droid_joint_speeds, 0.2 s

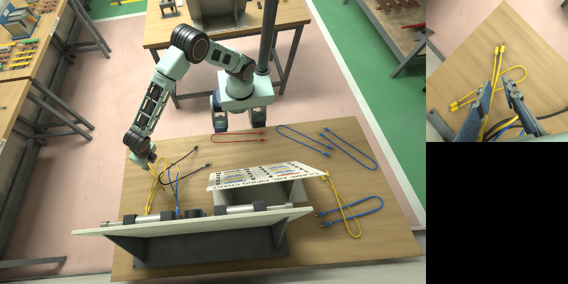R joints 47 36 1 89 -19 50 83, 377 -470 125, -9 -25 -96, -88 47 -4, 26. Torso joints 370. Base. Camera 737 -106 967, -46 -6 -89, 8 99 -11

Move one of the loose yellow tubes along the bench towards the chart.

[0.13, 0.22, -0.13, -0.31, 0.18, 0.23, 0.33, 0.81, -0.002, 0.000, 0.000, 0.00]
